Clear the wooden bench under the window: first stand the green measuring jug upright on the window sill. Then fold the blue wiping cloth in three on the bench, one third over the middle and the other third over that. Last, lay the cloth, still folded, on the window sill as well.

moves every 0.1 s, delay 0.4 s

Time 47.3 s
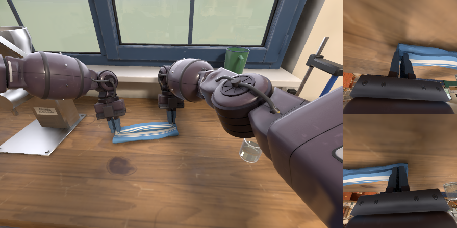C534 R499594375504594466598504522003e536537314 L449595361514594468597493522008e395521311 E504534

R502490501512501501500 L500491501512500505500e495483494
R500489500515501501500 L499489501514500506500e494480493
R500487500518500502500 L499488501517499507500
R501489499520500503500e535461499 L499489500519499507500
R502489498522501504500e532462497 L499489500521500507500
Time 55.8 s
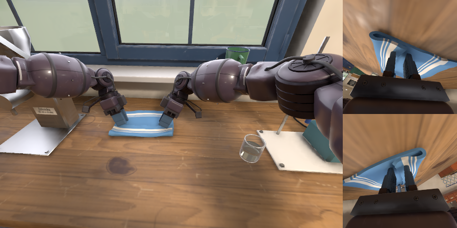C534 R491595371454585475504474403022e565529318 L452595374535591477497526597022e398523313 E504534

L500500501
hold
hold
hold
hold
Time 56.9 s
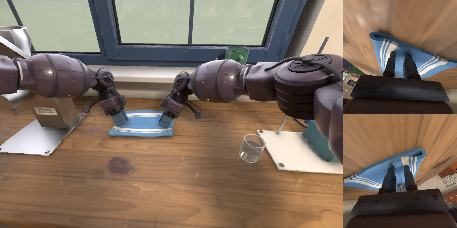C534 R491595371454585475504474403022e565529318 L452596375535591477496526597022e398523313 E504534

R500501498500500500490 L500501497
R500500498500500500494 L500500497500500500494
R500499497 L500500497500500500494
R500499496500500500495 L499500497
R500500497 L499500497
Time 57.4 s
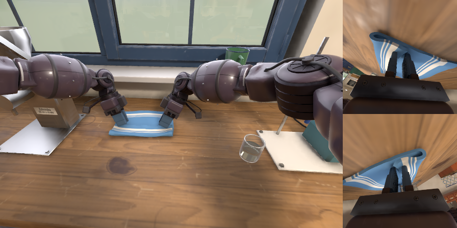C534 R491595371454585476504474403012e565530318 L452596375535591477496526597012e398524313 E504534

R500500497 L500500497
hold
hold
hold
hold
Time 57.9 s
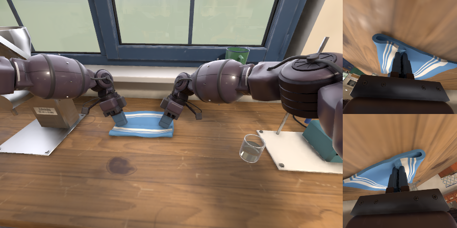C534 R491595370454585476504474403002e567529318 L451596373535591477496526597003e397523312 E504534

hold
hold
hold
hold
L500500500
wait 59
R500493494502500500500 L500493492502500500500
R500485487505500500500 L500485483505500500500
R500476476509500500500 L500477471509500500500
R500476466510500500500 L501476462511500500500
R501485458509500500500 L501485454510500500500
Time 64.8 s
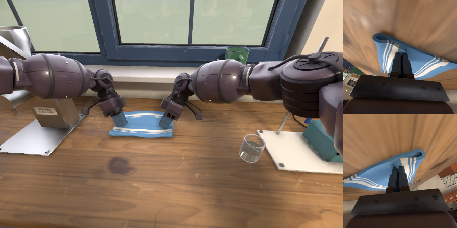C534 R491595369454585476504474403002e567528318 L452596372535591477496526597003e397523312 E504534

R501496454508500500500e520466490 L501495449508500500500e471482471
R500504451507500500500e513468490 L501503446506500500500e475486473
R500505451506500500500e505469491 L501506446506501499500e478490474
R500510452504500500500e498473492 L500511449505501499500
R500514457503500500500e490477495 L500515454503500500500
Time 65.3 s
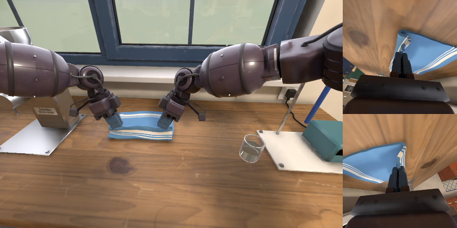C534 R492586356454588488503489401002e580513315 L452587357534594491496511599003e383512301 E504534

R500514467502499500500e487482497 L501514466
R501509479 L501509478500500500500
R501496497499500500500 L500496496499500500500
R500486511496500500500 L499485510496500500500
R500479528492500500500 L500479528491500500500
